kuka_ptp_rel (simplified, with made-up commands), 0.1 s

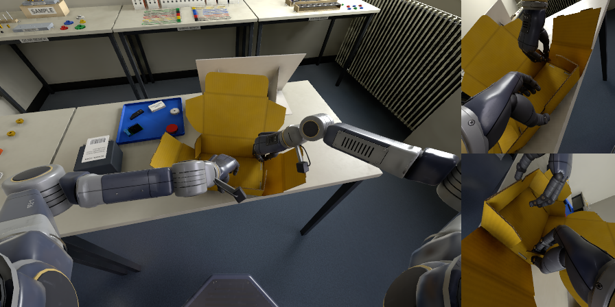R joints 46 77 -101 86 99 -43 -57, 528 -114 905, 26 -3 -97, 11 99 0, 0, tips 15 37 124, 22 49 125, 6 48 125, -10 42 56, -22 42 51. L joints 35 64 -102 115 26 -67 61, 426 9 921, 8 -4 -100, -88 47 -9, 56, tips 15 -11 125, 21 -83 125, 4 -83 125, -12 -83 122, -27 -86 109. Torso joints 608. Base. Head 0 52. Camera 109 0 1462, 62 0 -79, 0 -100 0

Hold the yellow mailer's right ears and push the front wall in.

R: PTP_REL {A1 1.01, A2 0.16, A3 -1.65, A4 2.40, A5 -4.18, A6 3.12, A7 2.97}
L: PTP_REL {A1 -0.34, A2 0.00, A3 0.23, A4 -0.56, A5 0.17, A6 0.20, A7 -0.17}
